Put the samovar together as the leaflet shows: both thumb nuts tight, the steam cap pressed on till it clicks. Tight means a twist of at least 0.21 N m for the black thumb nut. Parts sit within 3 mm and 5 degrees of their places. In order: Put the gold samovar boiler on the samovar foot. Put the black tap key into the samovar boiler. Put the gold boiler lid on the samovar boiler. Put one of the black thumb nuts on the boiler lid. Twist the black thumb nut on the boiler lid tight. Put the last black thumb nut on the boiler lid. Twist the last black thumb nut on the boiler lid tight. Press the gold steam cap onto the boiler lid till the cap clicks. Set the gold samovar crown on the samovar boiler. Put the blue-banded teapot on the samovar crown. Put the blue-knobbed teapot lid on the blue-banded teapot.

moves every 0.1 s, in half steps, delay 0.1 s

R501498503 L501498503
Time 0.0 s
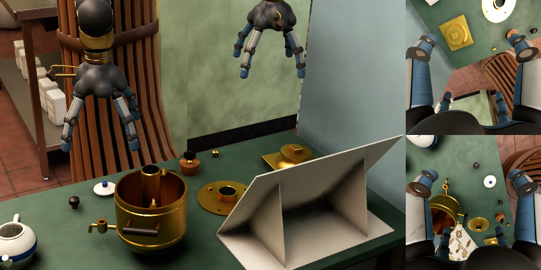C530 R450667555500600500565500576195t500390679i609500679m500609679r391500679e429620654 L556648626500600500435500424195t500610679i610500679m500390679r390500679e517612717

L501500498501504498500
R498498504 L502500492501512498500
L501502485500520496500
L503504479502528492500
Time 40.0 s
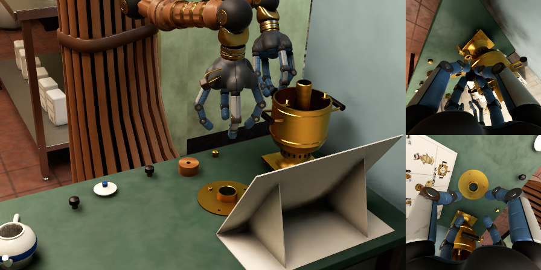C530 R527668569500600500486500599079t500451678i549500679m500549679r451500679e462612649 L568678645513581443594509534031t500515677i522500678m501465685r477500679e492620768

L506502487
hold
hold
hold
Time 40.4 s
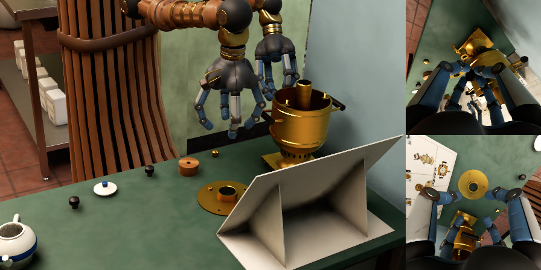C530 R527668569500600500486500599079t500451678i549500679m500549679r451500679e461612649 L569679642514581443594509534031t500515677i522500678m501465685r477500679e495620765

L499502502496502500500
L500508500493504501500
L499508502490506502500
L499508502490506502500
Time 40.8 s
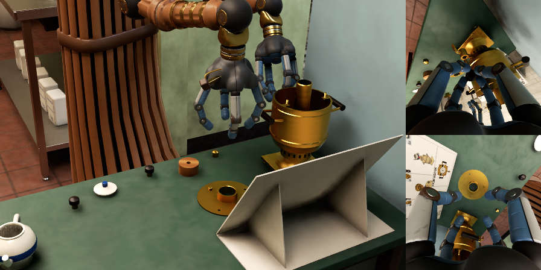C530 R527668569500600500486500599079t500451678i549500679m500549679r451500679e462612649 L569680642512579440594510532031t500515677i522500678m501465685r477500679e494620765

L499508502492504503500
L499506502492504503500
L499504502
hold
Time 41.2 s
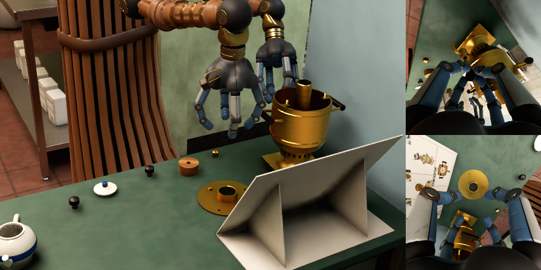C530 R527668569500600500486500599079t500451678i549500679m500549679r451500679e462612649 L569682642508575435595514528031t500515677i522500678m501465685r477500679e494620766

hold
L500500500
L501502498
L501504498
L500506500
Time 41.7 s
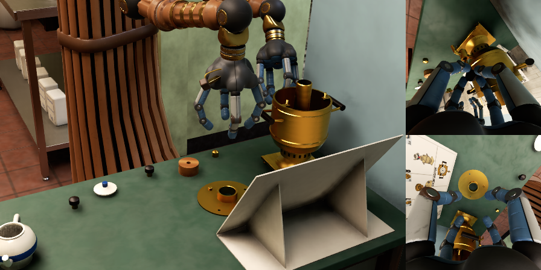C530 R527668569500600500486500599079t500451678i549500679m500549679r451500679e462612649 L570683641508575435595514528031t500515677i522500678m501465685r477500679e494620766

L500508500
L499510502
L497508501
L497504501
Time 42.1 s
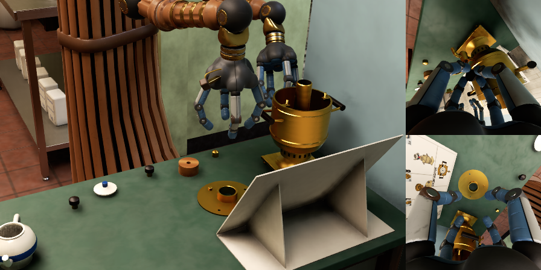C530 R527668569500600500486500599079t500451678i549500679m500549679r451500679e462612649 L570685641508575435595514528031t500515677i522500678m501465685r477500679e495620765

hold
hold
L499500502
L499504502
L499508502
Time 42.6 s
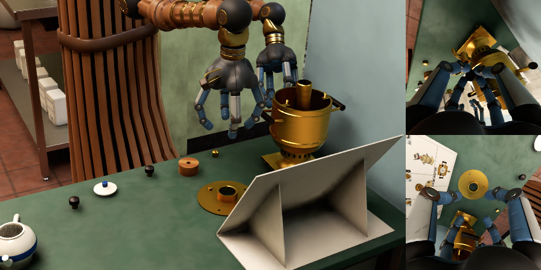C530 R527668569500600500486500599079t500451678i549500679m500549679r451500679e462612649 L570686641508575435595514528031t500515677i522500678m501465685r477500679e495620765

L499510502
L496512503
L496512503
L497510501
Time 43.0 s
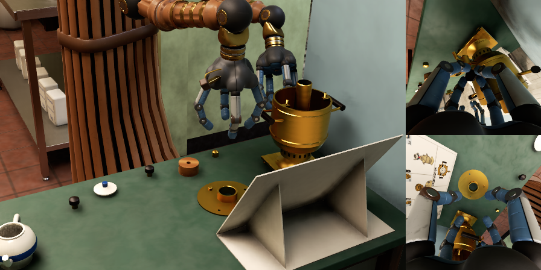C530 R527668569500600500486500599079t500451678i549500679m500549679r451500679e462612649 L570688642508575435595514528031t500515677i522500678m501465685r477500679e495620765

L497506501
L497502501
hold
hold
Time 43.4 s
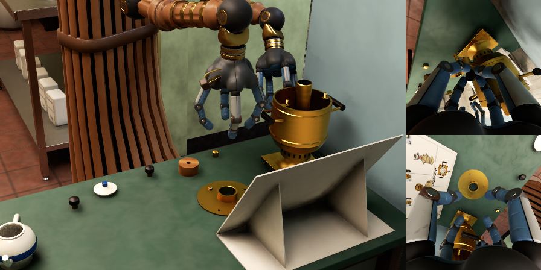C530 R527668569500600500486500599079t500451678i549500679m500549679r451500679e462612649 L570689642508575435595514528031t500515677i522500678m501465685r477500679e495620765

Lt500505499m500496499
hold
Lt500505499
Lt500506500m500495500
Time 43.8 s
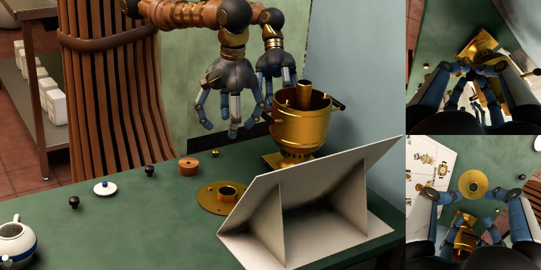C530 R527668569500600500486500599079t500451678i549500679m500549679r451500679e462612649 L569690641508575435595514528038t500520676i522500678m501462684r477500679e495620765

Lt500508502m500496499
Lt500505502m500496499
Lm500498499
Lt500502501m499496499
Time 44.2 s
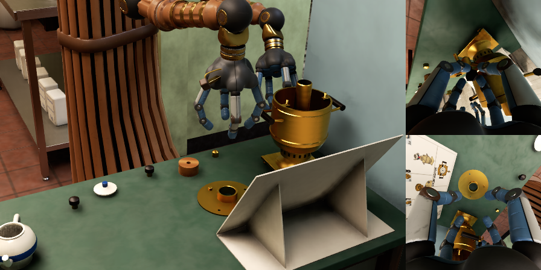C530 R527668569500600500486500599079t500451678i549500679m500549679r451500679e462612649 L569690641508575435595514528050t500527678i523500678m501458683r477500679e495620765

Lm499496499
hold
Lt500501500m500497499
Lm500499499
Rt500502501i497500500m500497500r503500500 L499498502
